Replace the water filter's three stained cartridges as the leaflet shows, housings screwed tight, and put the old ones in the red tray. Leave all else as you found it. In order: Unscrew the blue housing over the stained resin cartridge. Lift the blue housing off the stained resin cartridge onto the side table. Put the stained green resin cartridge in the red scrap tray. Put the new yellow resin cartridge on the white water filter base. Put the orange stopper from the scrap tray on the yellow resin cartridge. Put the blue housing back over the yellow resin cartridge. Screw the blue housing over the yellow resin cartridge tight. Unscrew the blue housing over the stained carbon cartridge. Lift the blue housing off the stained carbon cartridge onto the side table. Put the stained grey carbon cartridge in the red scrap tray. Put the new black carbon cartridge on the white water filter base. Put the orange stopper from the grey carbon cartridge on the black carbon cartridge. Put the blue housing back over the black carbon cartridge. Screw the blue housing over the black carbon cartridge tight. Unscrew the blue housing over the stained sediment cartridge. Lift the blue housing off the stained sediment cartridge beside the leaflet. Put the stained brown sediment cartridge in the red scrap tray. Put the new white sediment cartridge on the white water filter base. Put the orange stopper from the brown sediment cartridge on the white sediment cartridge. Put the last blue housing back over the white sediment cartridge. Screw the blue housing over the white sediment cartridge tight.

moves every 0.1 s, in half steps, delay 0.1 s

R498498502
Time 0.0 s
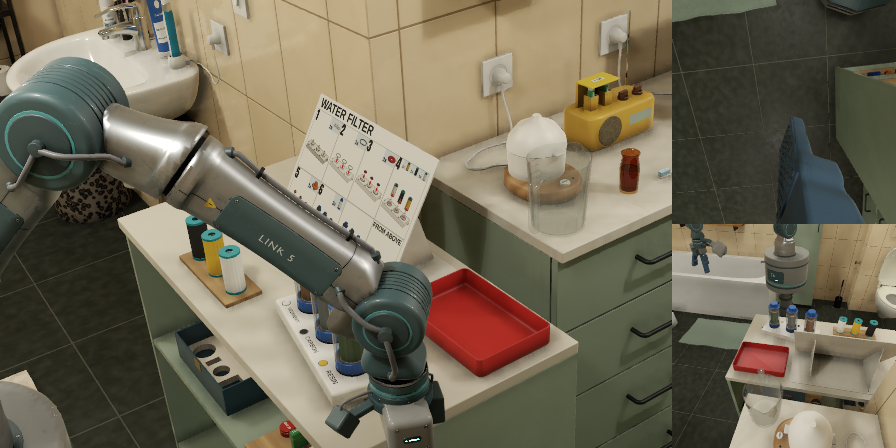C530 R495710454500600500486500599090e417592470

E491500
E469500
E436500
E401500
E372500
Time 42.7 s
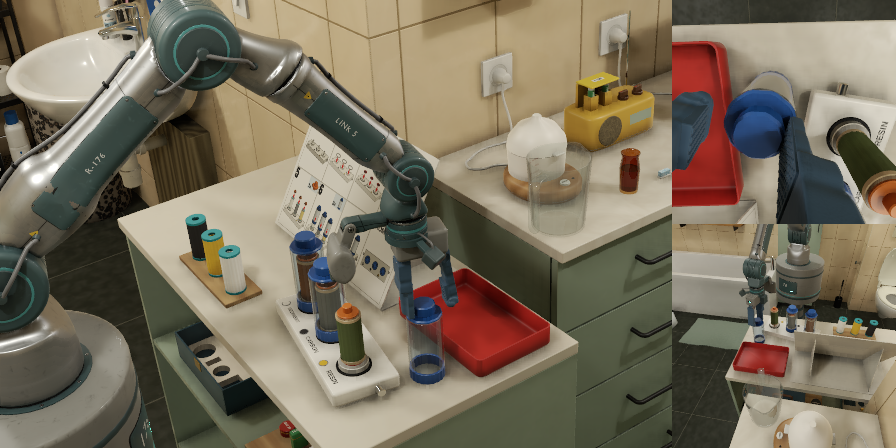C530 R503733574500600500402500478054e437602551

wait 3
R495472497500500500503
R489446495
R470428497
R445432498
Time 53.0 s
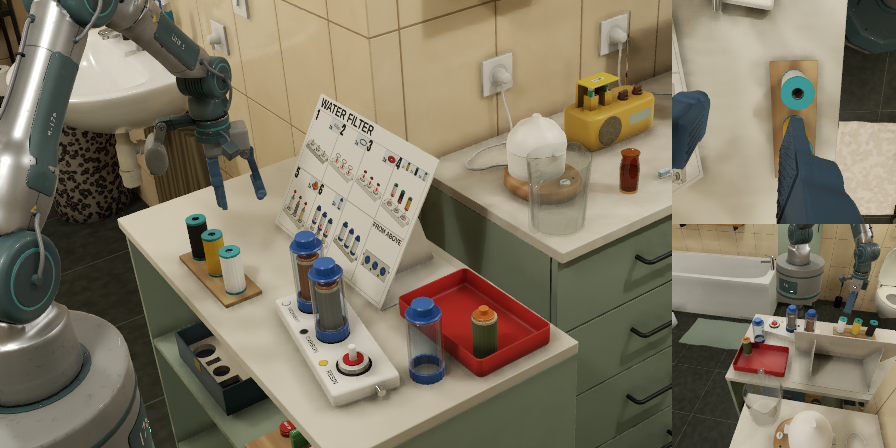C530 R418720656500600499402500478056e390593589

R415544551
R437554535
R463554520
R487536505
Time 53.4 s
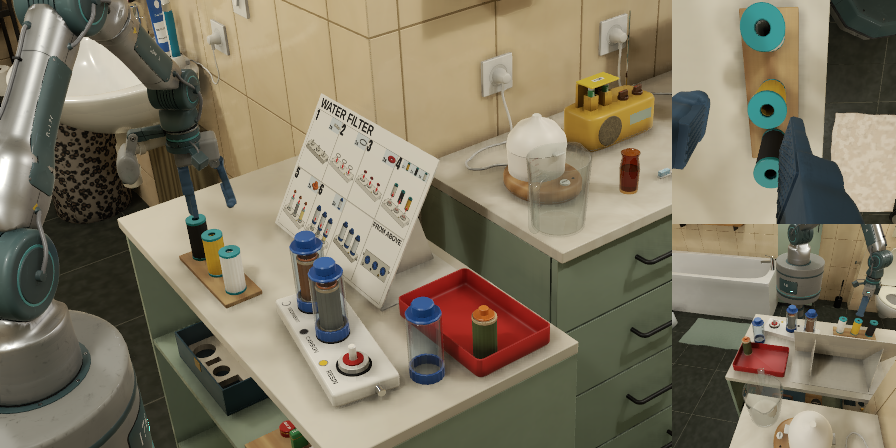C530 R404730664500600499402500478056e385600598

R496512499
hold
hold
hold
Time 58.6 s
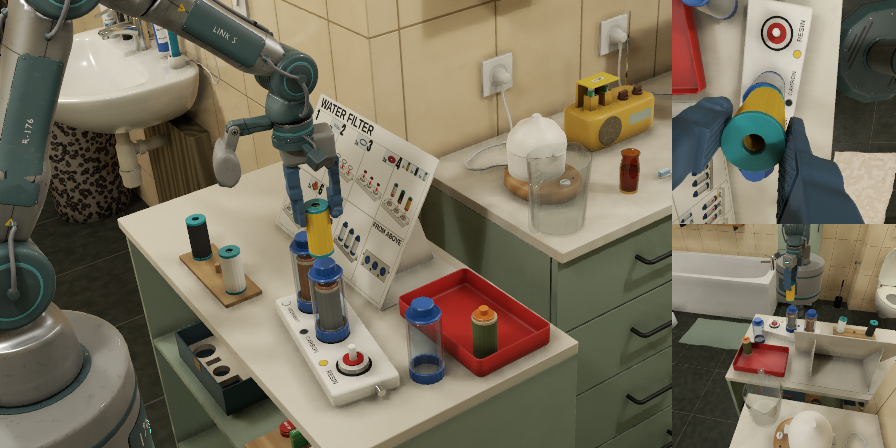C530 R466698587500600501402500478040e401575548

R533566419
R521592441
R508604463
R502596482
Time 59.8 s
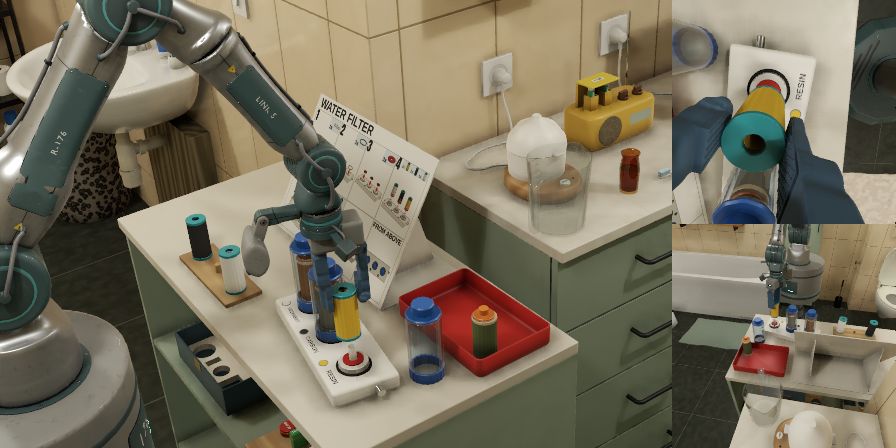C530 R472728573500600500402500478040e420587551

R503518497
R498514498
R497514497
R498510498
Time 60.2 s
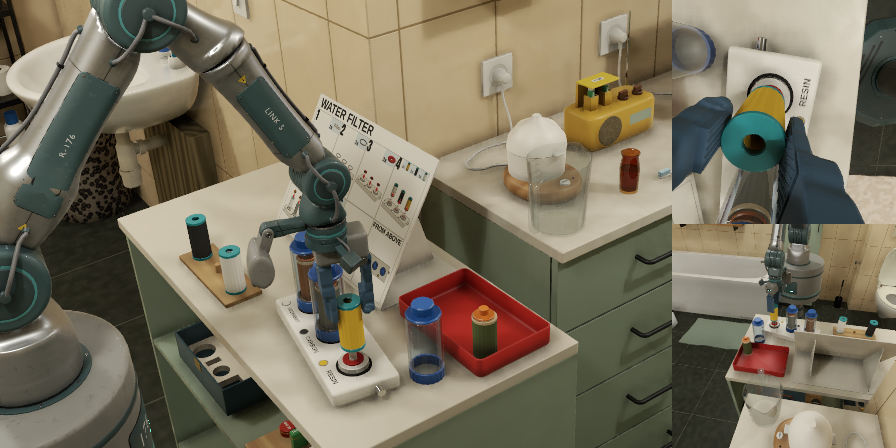C530 R472732573500600500402500478040e423589551

hold
hold
hold
R498510498
R498522498
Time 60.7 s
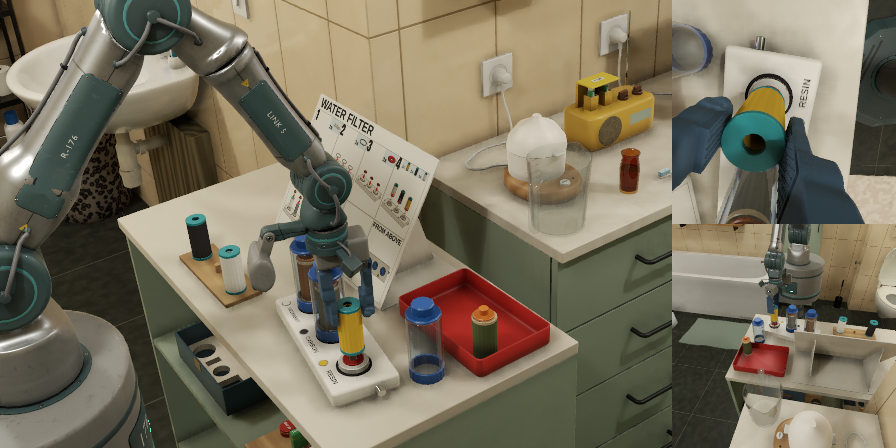C530 R472733573500600500402500478040e424590552

R498526498
R498520500
hold
R498502498
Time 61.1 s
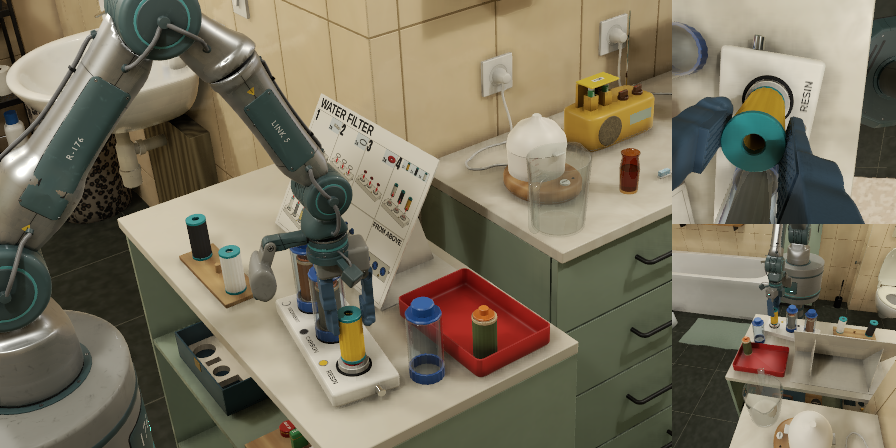C530 R472738573500600500402500478040e426592553

R498500498
hold
R498500498500500500514
hold
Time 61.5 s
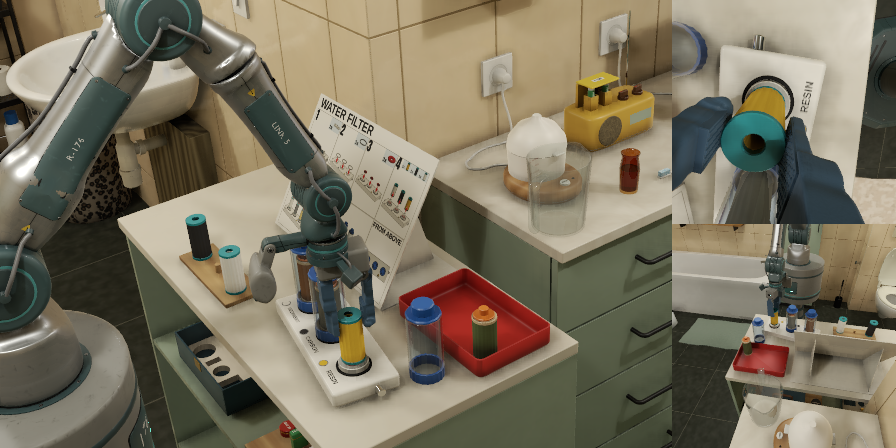C530 R472738573500600500402500478040e426592553

hold
hold
hold
hold
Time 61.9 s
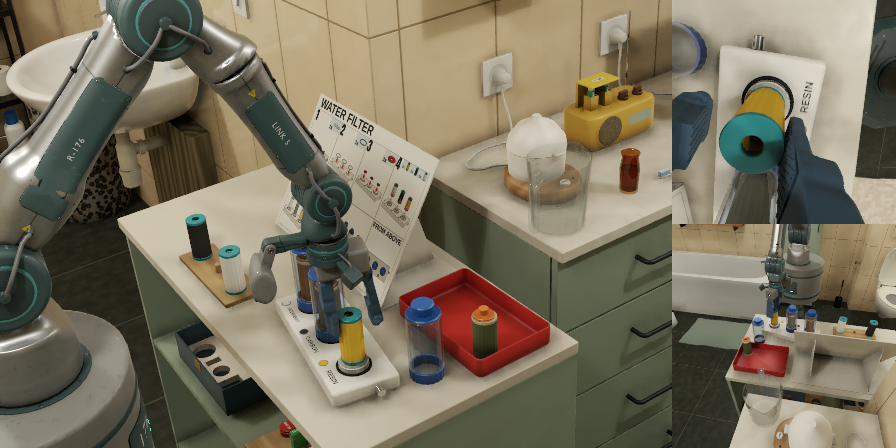C530 R472738573500600500402500478054e426592553

R495472497
R493446496500500500470
R498426498500502502500
R513430499499506506500
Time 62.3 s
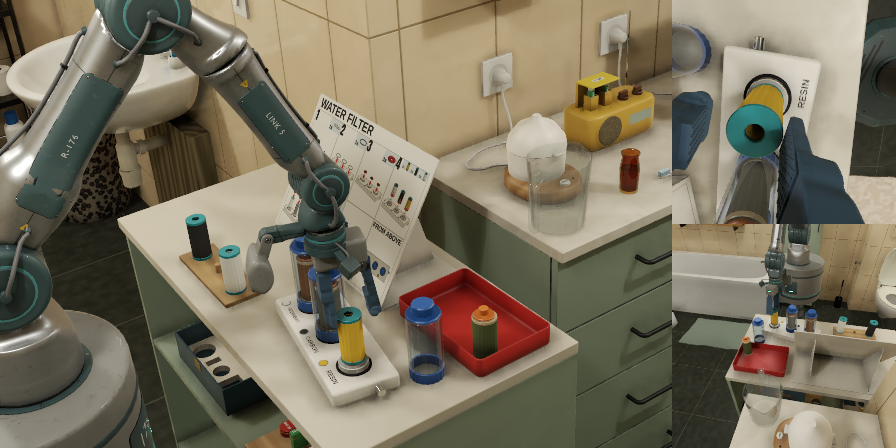C530 R472730573500600500402500478048e421587551

R546448504498512508500
R578468510498516512500
R599488512500520512500
R607498512500522512500
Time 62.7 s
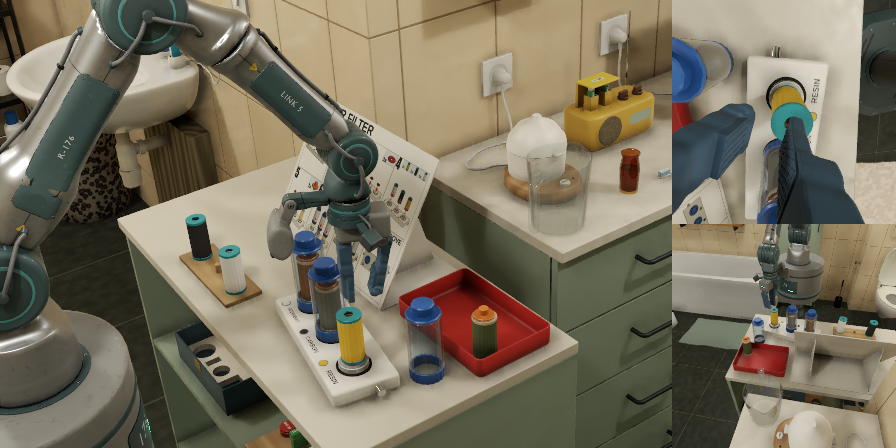C530 R486722575492600499401492489024e427591550

R605502514499522512500
R603502515499522512500
R599504517502524510500
R598508516502524510500
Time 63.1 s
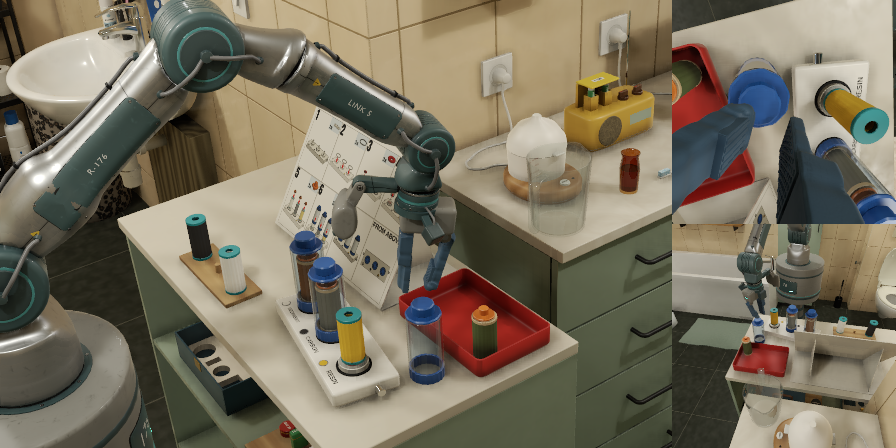C530 R507723578483599501402483505024e442608552

R597508515502522510500
R594510513501518510500
R572520511503514508500
R544528509503510504500
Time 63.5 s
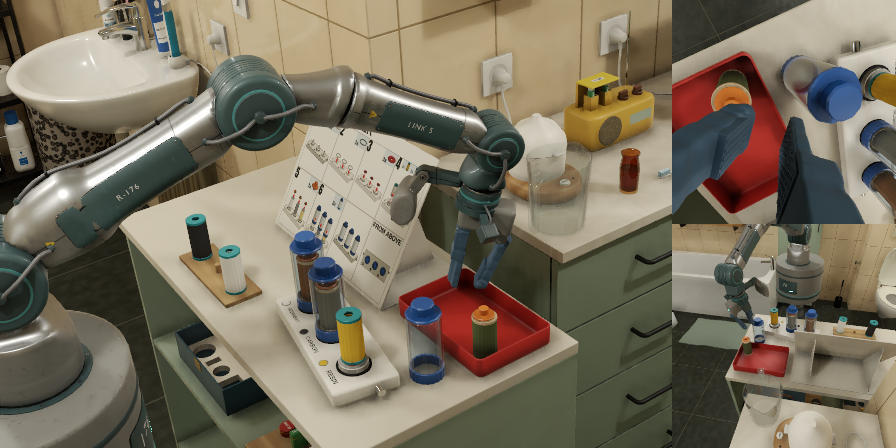C530 R526726581475597504405475518024e455632553

R519520505
R504506501
hold
R497498496500500500500
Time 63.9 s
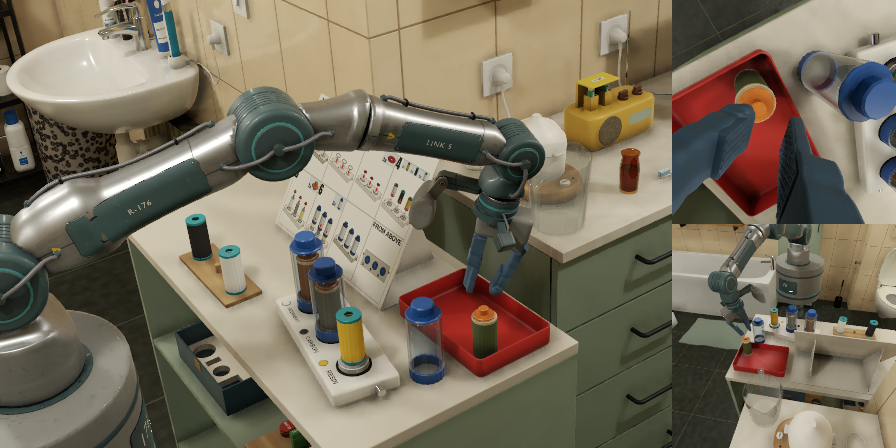C530 R528728582475597505405474520024e457637553

R498498498
hold
hold
hold
hold
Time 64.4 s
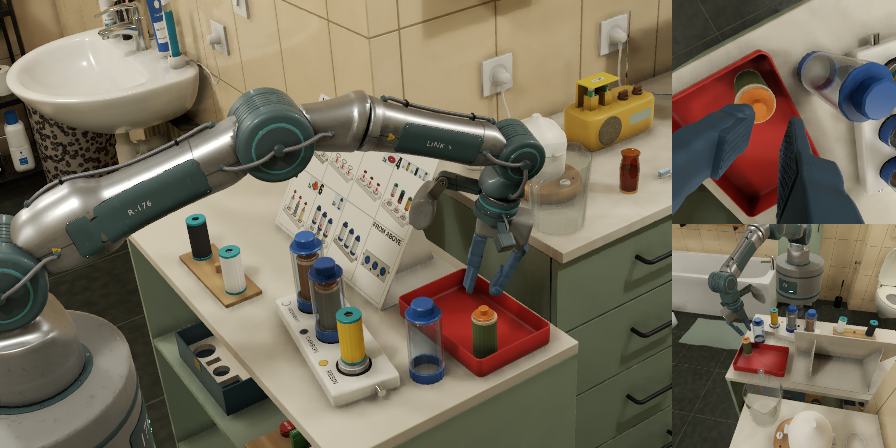C530 R528729582475597505405474520024e457638553

R496496499
hold
hold
hold
R497518496
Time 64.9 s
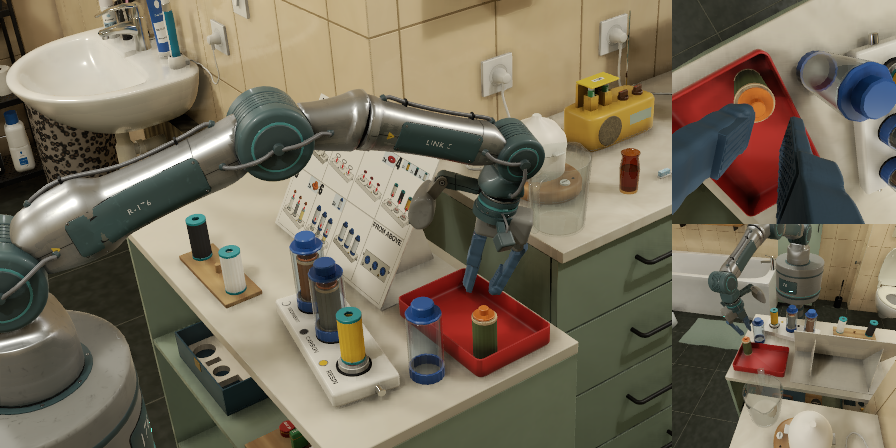C530 R528728582475597505405474520024e457638553

R499538494
R499550494500502500500
R501544496
R502532498
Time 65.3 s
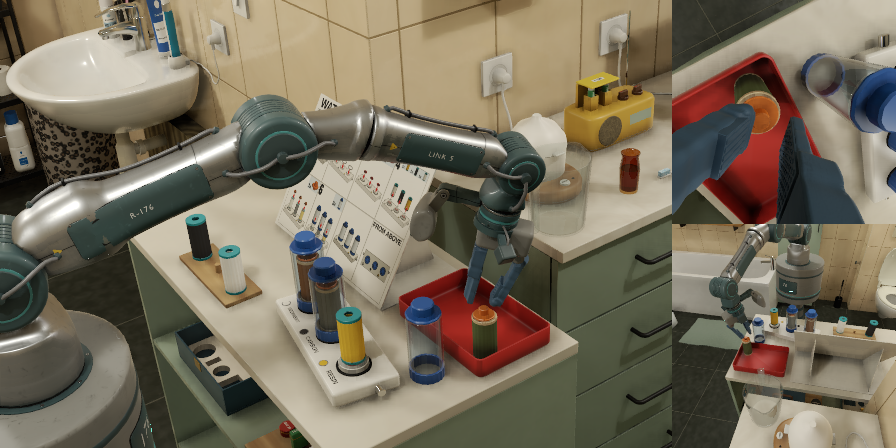C530 R529736581474597505406474520024e458643553

R505518497
R503506497
hold
hold
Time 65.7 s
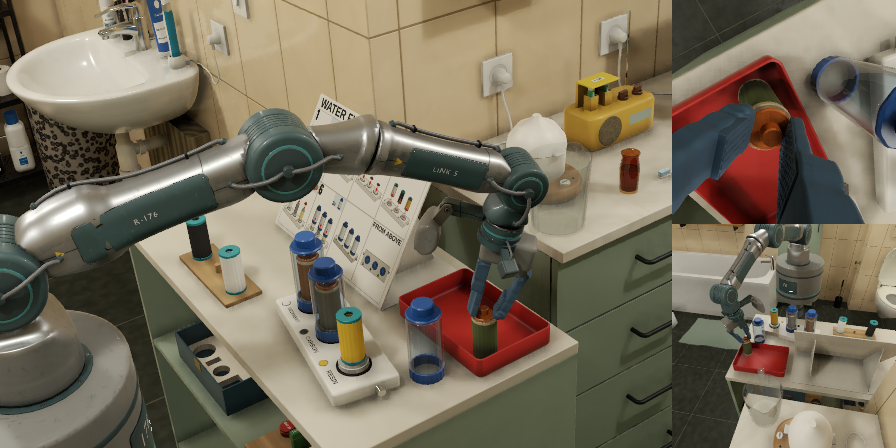C530 R530740581475597505406474521024e459646553

R496496499500500500476
hold
hold
hold
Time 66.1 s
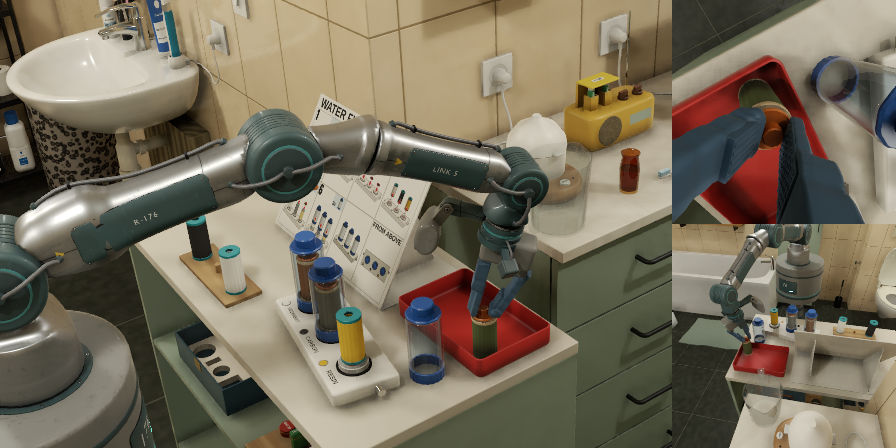C530 R530740581475597505406474521013e459646553

hold
hold
R498482498
R496462499
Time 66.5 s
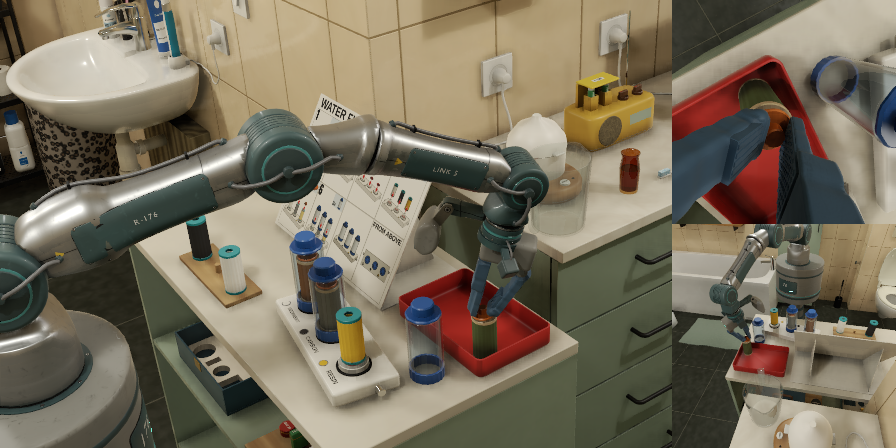C530 R530739581474597505406474521013e459646553

R487436497
R470424494
R446422489
R425430486
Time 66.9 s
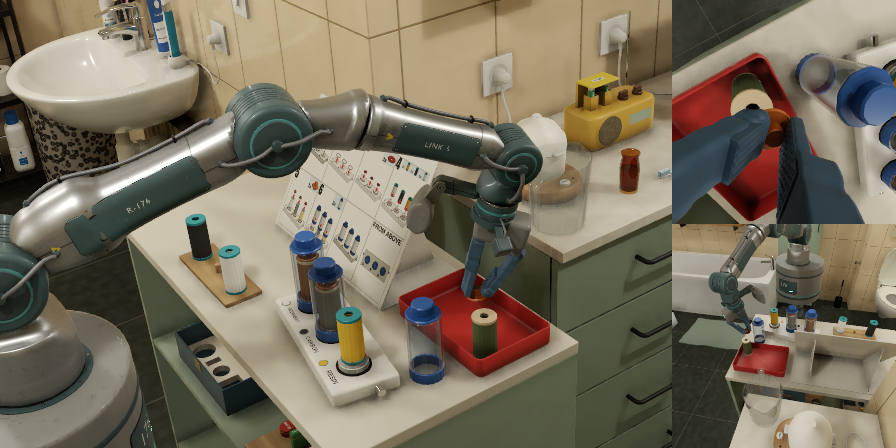C530 R525726580475597505406475521013e454630552

R409442485
R403454488
R397468490
R393476489
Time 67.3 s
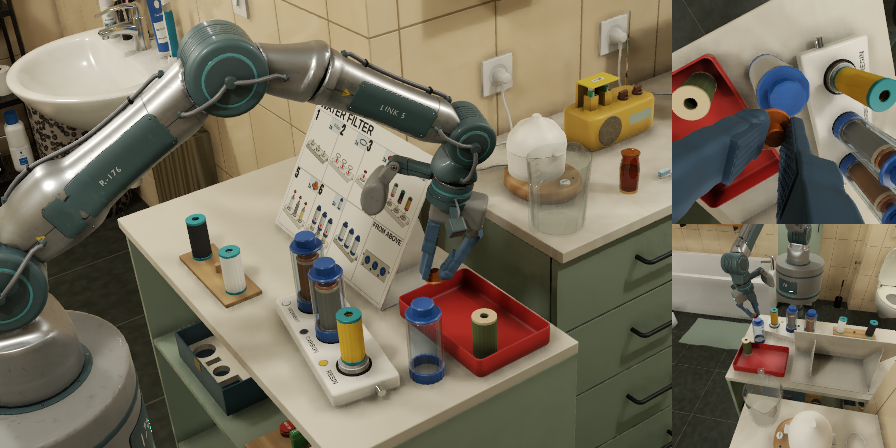C530 R506717578476597506405475521013e442607550

R391480487
R394480484
R396490482
R402504483
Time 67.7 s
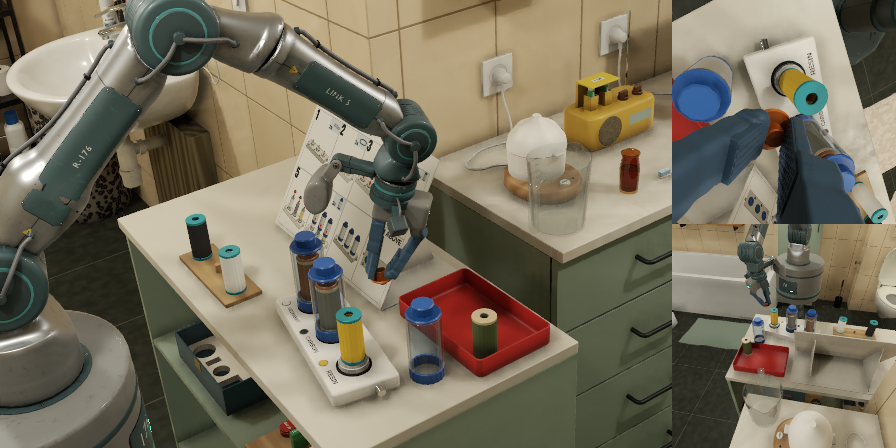C530 R484714575476597506405475521013e429593547

R426522490
R456532497
R482524500
R494508499
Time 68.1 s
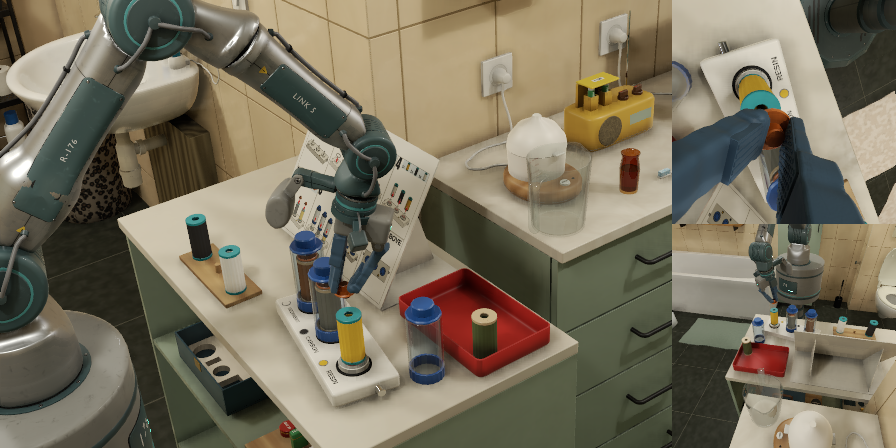C530 R474719574474597505406474521013e426590548

R498498498
hold
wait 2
R500498498
R502498498
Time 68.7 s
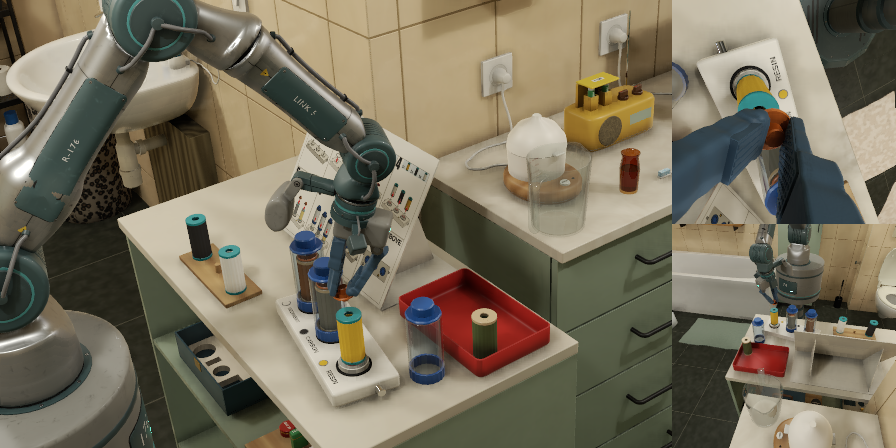C530 R474719574475597505406474521013e426590548

hold
hold
hold
R500520502
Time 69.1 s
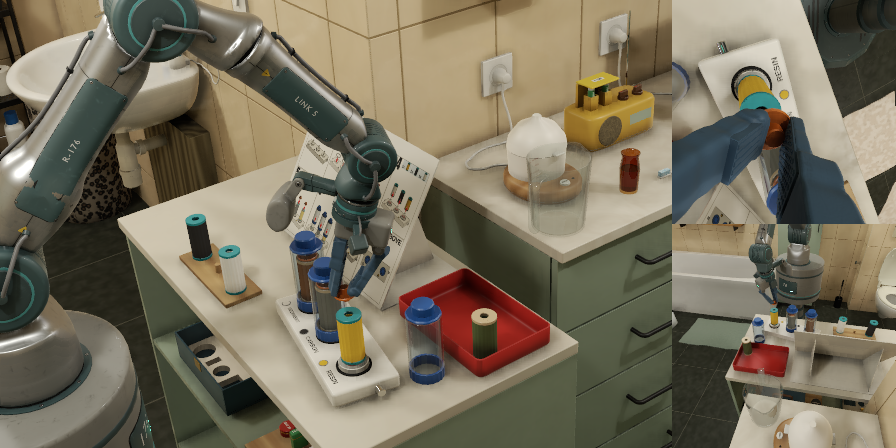C530 R474719574475597505406474521013e426590548

R503540503
R502544502
R500530498502500498500
R498520498
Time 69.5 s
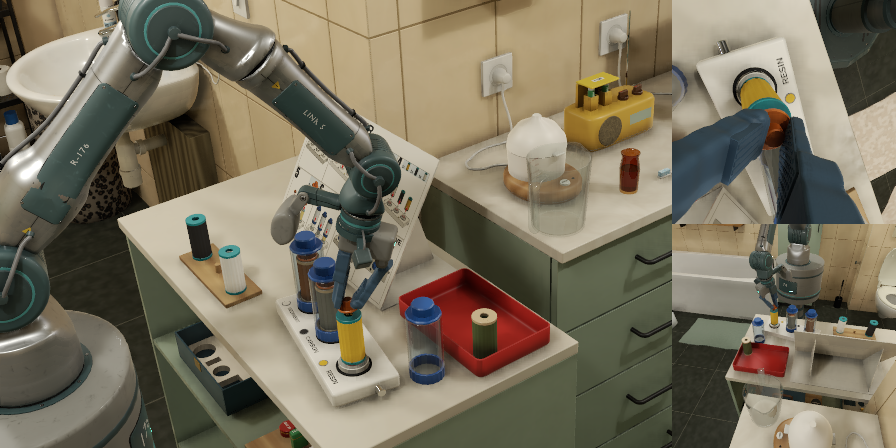C530 R475727574475597505406474520013e430594549

R498518498
hold
hold
hold
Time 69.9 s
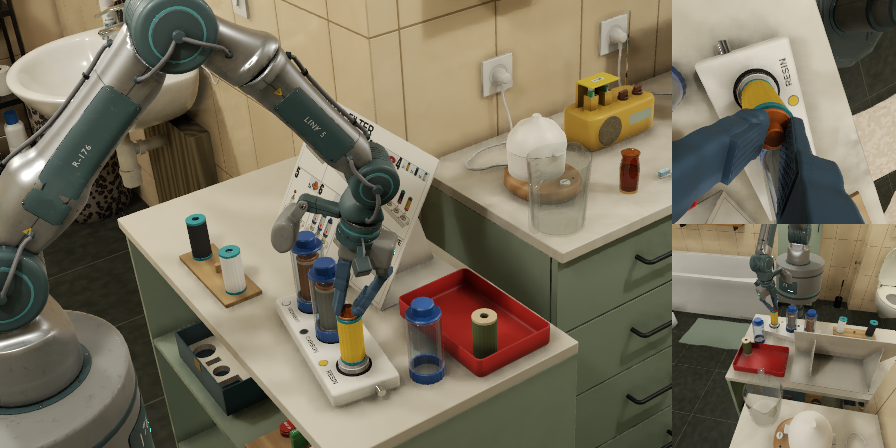C530 R475729574475597506406474520013e432596550

R500502498500500500514
R500502498500500500506
hold
R498500498
hold
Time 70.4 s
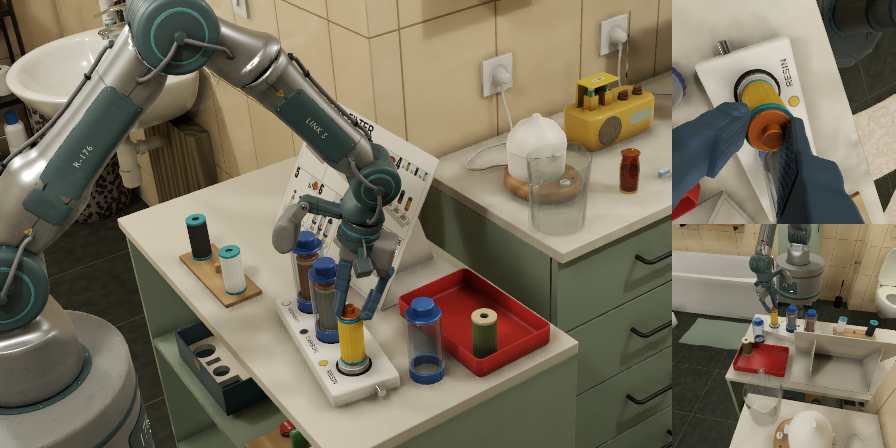C530 R475730574475597506406474520022e432596550

hold
hold
hold
R494472499500500498532
R498446500499500494500
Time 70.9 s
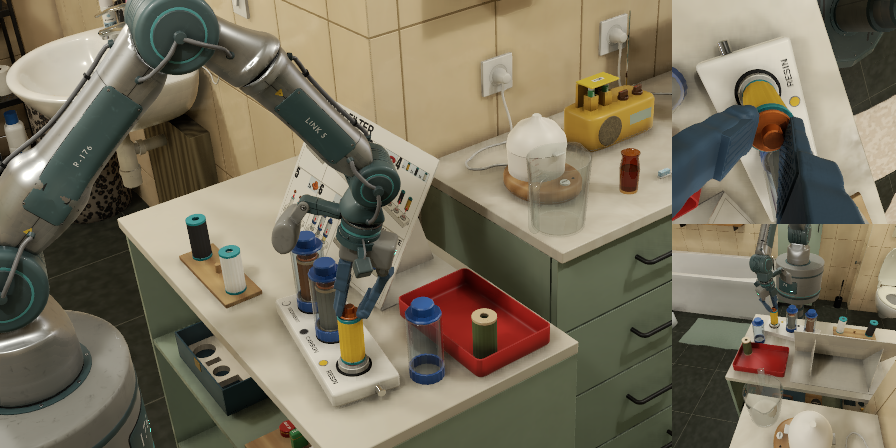C530 R475730574475597506406474520020e431595549

R533436501497500486500
R574450500496500480500
R607470501495498477500
R611488501494500475500
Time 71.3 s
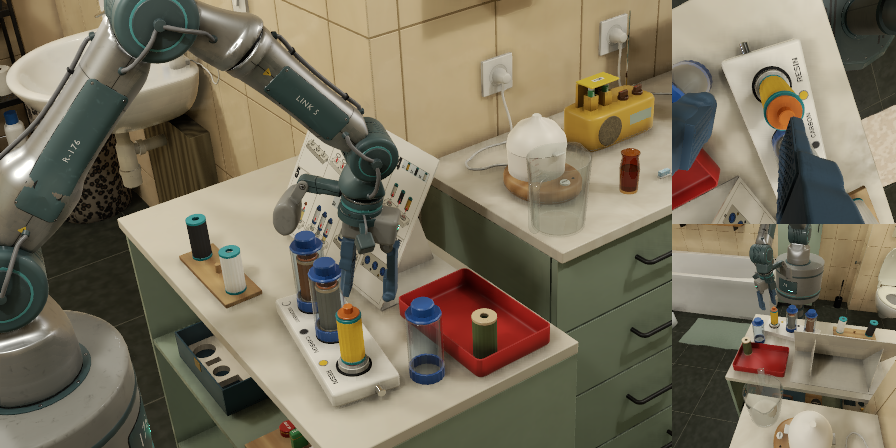C530 R485719575485599504403485521053e428592549

R590508501495500477500
R560518502496500480500
R529514500
R508504500
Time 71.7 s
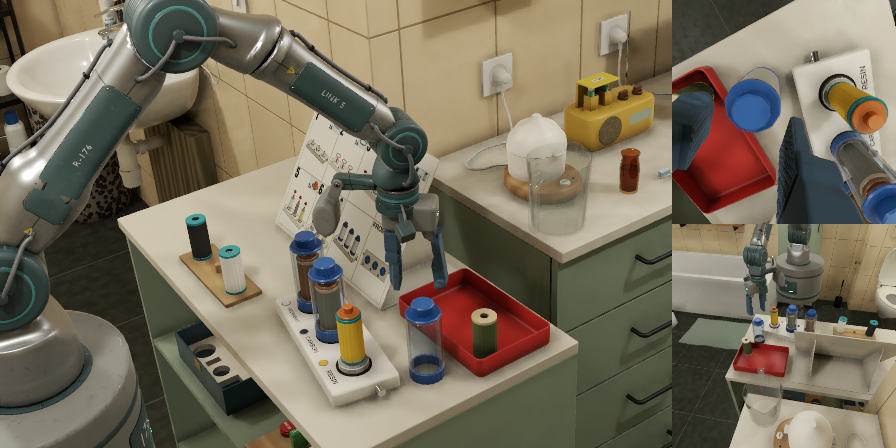C530 R501721575499600500402499521053e432596550

hold
hold
hold
R500516498
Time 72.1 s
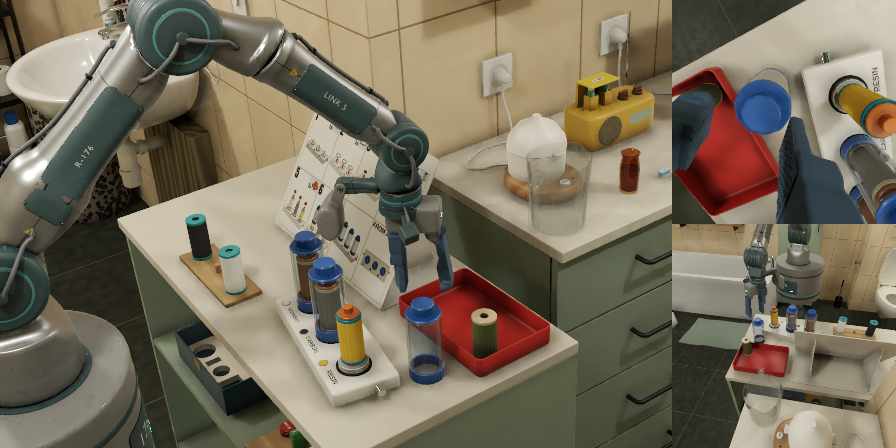C530 R502721575500600500402500521053e432596550

R500534498500500498500
R500546498
R500540500
R502530500
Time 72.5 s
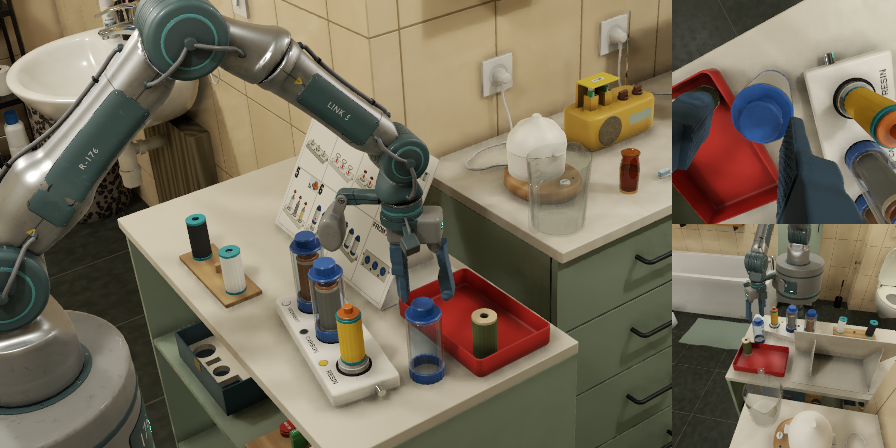C530 R502728575500600500402500521053e435600552

R504518501
R504506499
hold
hold
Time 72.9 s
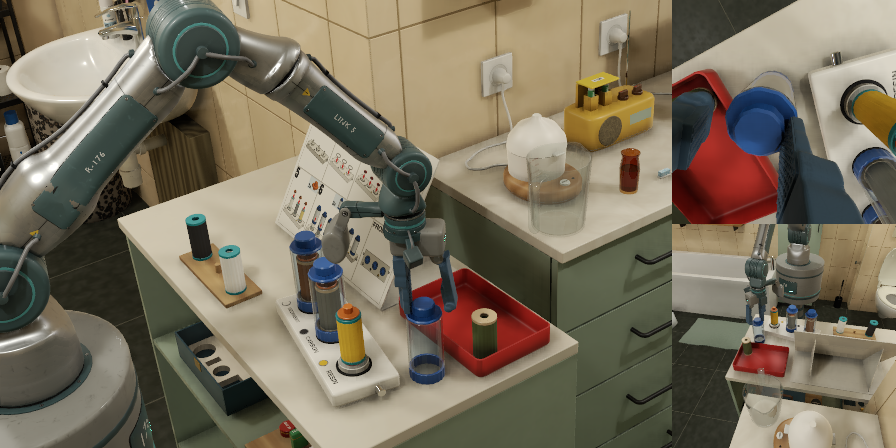C530 R503732576500600500402500521053e437602552

R498498498500500500460
R498498498500500500460
R498498498500500500460
R498496498502500500460
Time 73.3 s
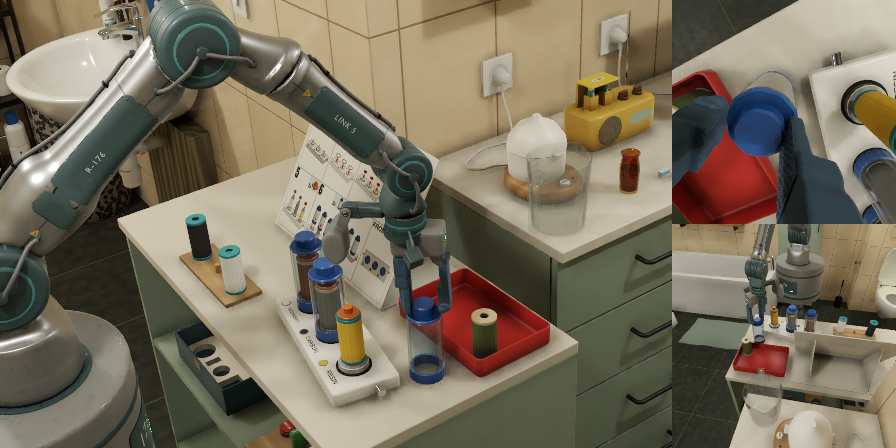C530 R503732576500600500402500521037e437602552

R498496498502500500490
R500496498500500500490
R500496500500500500490
hold
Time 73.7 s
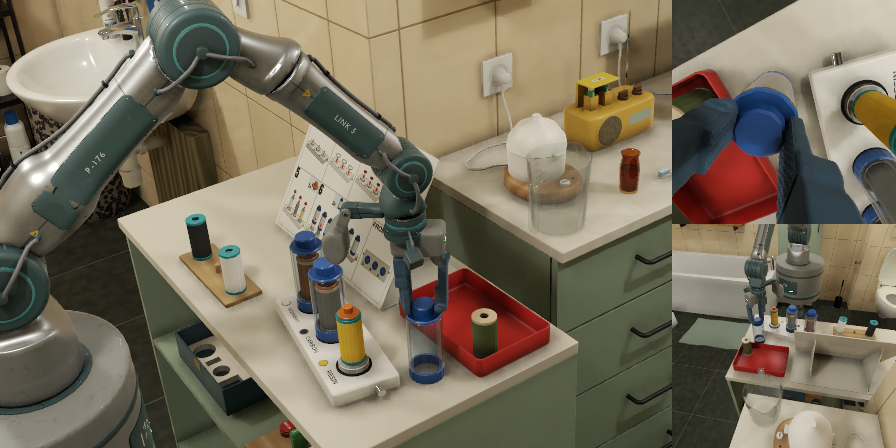C530 R503732576500600500402500521037e437602552

R498498498
hold
hold
hold
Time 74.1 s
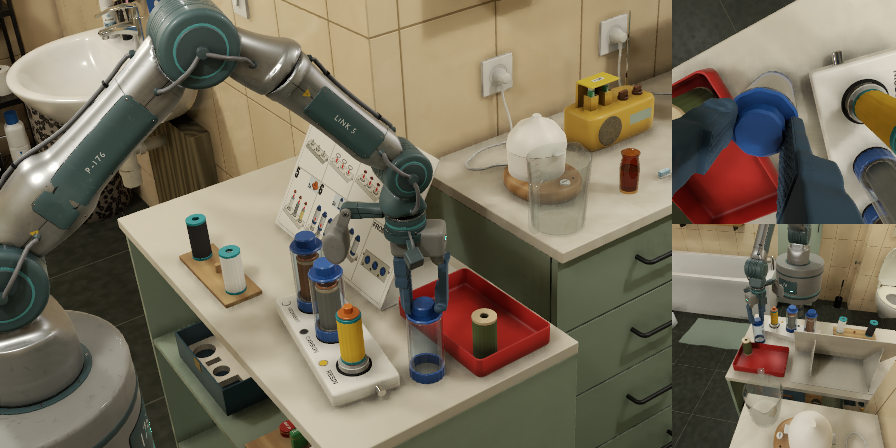C530 R503732576500600501402500521037e437602552

hold
R497468496
R497436495
R489402486
R479392476500498500500
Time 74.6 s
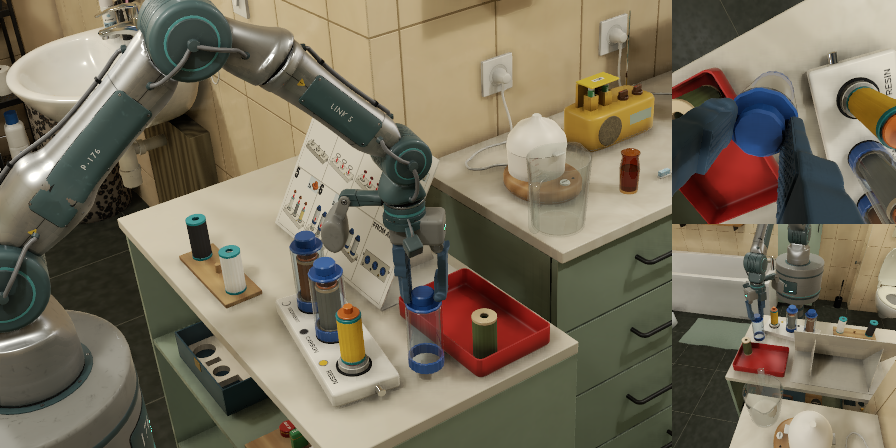C530 R502722575500600500402500521037e432596550

R469392460500484500500
R463404450498464500500
R464420455498432500500
R465430469498404500500
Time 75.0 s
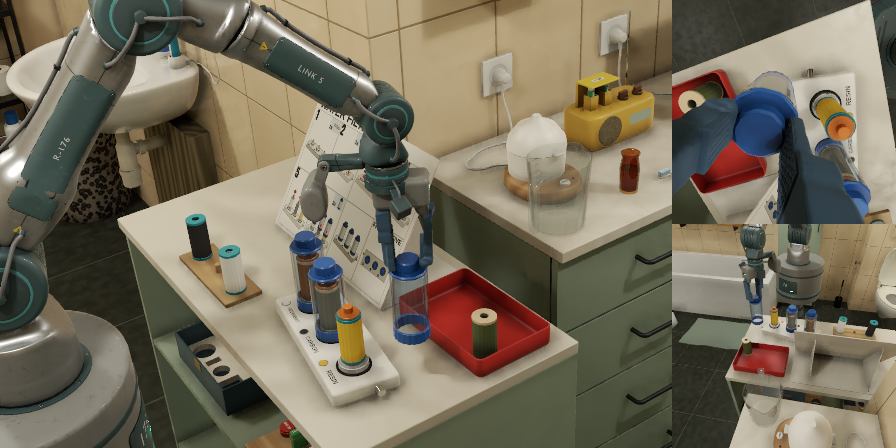C530 R496702566501600500400501496037e420584543

R463438482500388500500
R459442492500386502500
R459444503499388502500
R460446510498388499500
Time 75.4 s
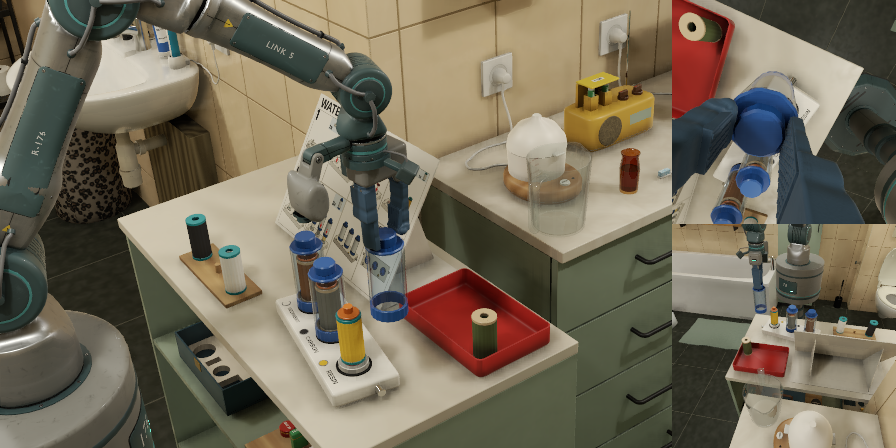C530 R488691565500600501433500426037e410578540

R458448519499390499500
R454454520500396500500
R458478519501414502500
R468504513500436500500
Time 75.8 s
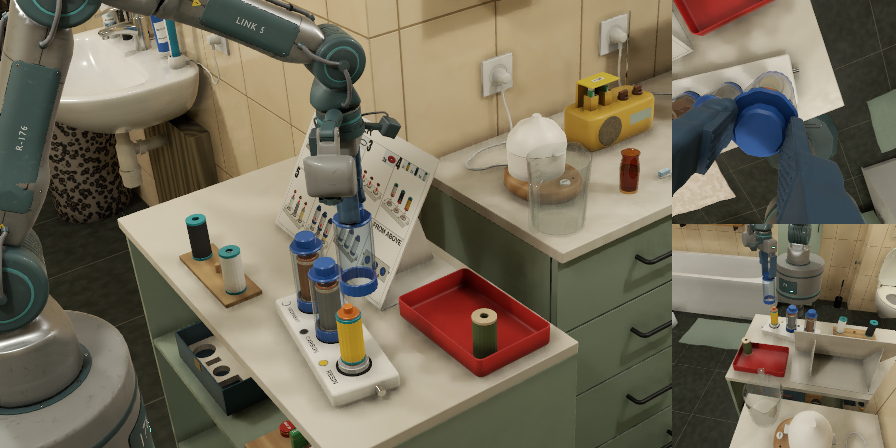C530 R480683568500600500499500400037e401574539

R482512508500464500500
hold
R498496498502498500500
R498496498
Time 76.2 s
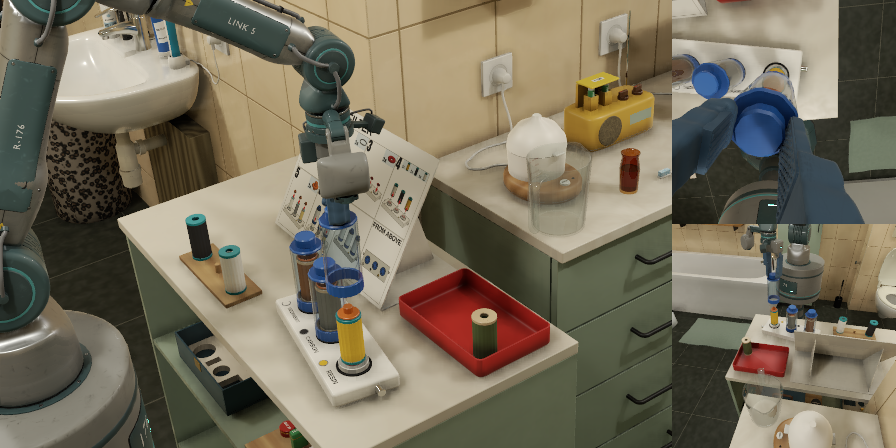C530 R478684570500600500515500401037e400574540

hold
hold
hold
R498524500
R496552499
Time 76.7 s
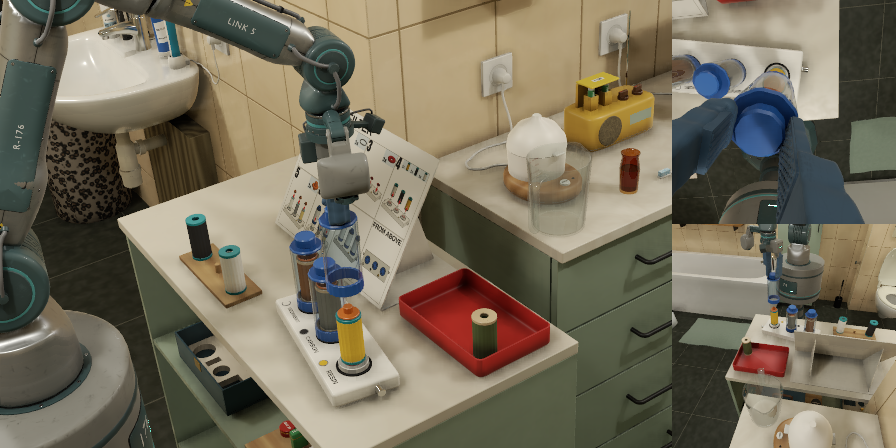C530 R478685570500600501515501401037e401574540

R498574500
R498578500
R496578499
R494578499
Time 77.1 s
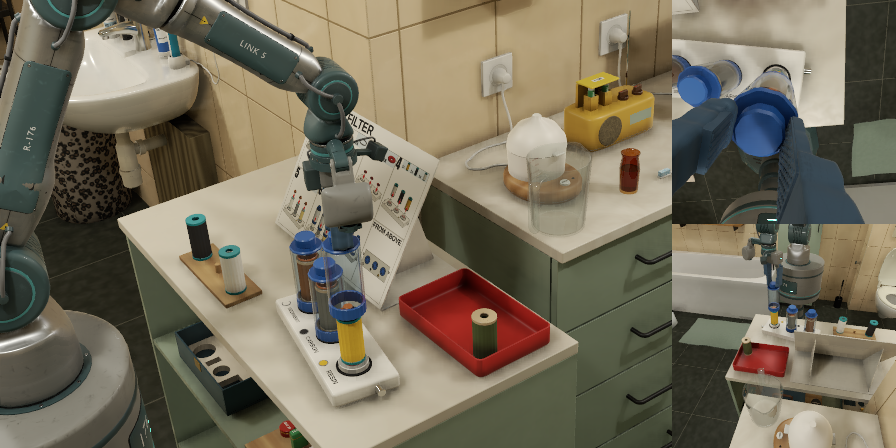C530 R478700570499600500515500401037e409578543

R496576499
R500574500
R500558500
R498542498
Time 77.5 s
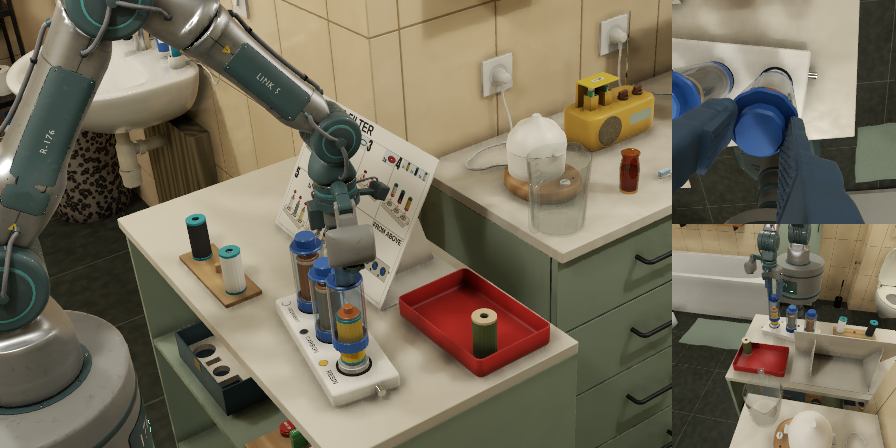C530 R478716570499600500515500401037e417583546

R496526497
R499518496
R498508498
hold
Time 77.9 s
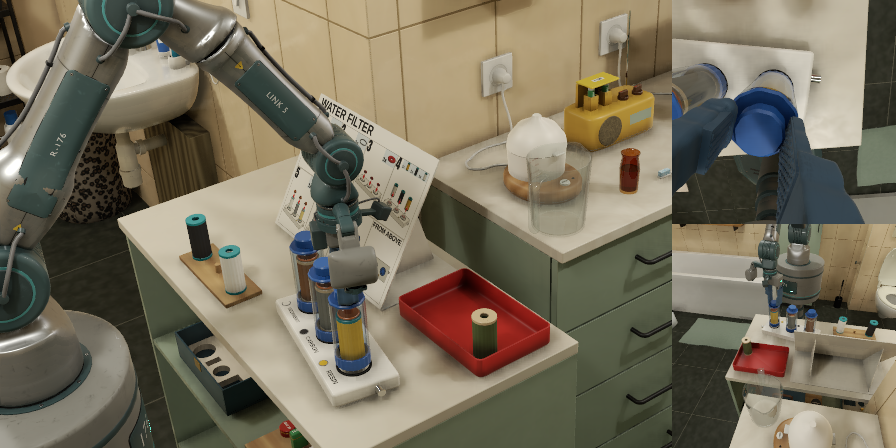C530 R478722570500600501515501401037e420585547

hold
R494502499500536500500
R488502500500574500500
R484502503500604500500
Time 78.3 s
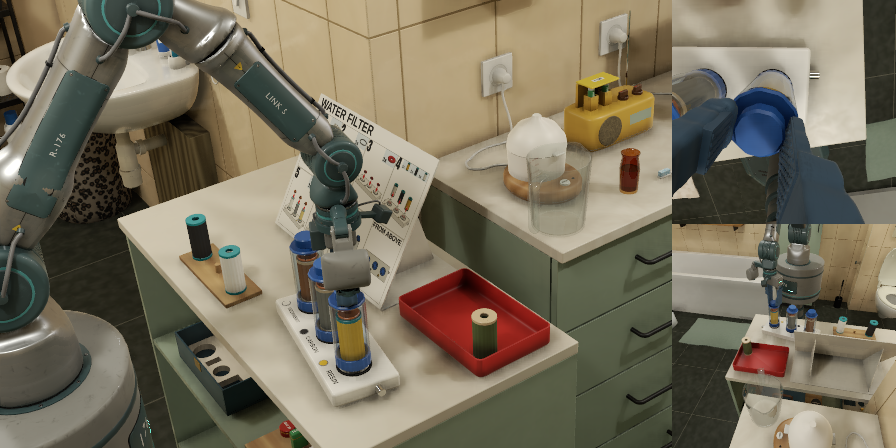C530 R477722570500600501491501400037e419585547

R485504507500616500500
R486502510500624500500
R488502511500624500500
R490502513501624502500
